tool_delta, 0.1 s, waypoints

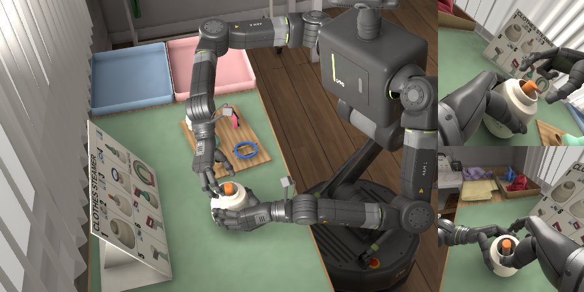R -80 1058 974, 47 85 -23, -45 0 -89, 68, tips 15 8 125, 24 86 126, 6 95 125, -10 40 66, -21 39 60. L -74 1131 961, -66 25 71, 73 1 68, 96, tips 16 19 120, 21 -98 127, 4 -100 127, -12 -101 122, -28 -97 106. Base. Camera 1192, -6 68 73, 100 9 0

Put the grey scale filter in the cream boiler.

R512491472500500500525t500485500i500514500m500507500r500500499l501500499 L497499500501498498493t499485504i499513503m500507500r501505501l500498500 B500501500
